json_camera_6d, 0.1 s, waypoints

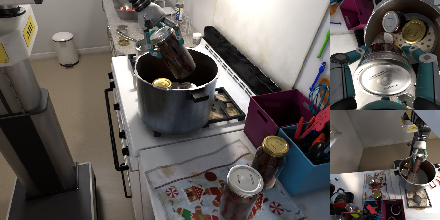R 15 -225 841, 55 68 49, -73 10 68, 82, tips 0 -49 146, 43 26 146, -41 25 147. Camera 1627, 1 -76 -65
{"arm": {"position": [0.015, -0.225, 0.841], "rotation": [-0.415, 0.725, -0.550, -0.727, 0.099, 0.679], "gripper": 0.082, "thumb": [0.000, -0.049, 0.146], "index": [0.043, 0.026, 0.146], "middle": [-0.041, 0.025, 0.147]}}

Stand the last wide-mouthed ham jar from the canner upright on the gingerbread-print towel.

{"arm": {"position": [0.036, -0.214, 0.771], "rotation": [-0.410, 0.769, -0.491, -0.567, 0.207, 0.797], "gripper": 0.067, "thumb": [0.000, -0.016, 0.137], "index": [-0.001, -0.001, 0.127], "middle": [0.000, 0.000, 0.129]}}
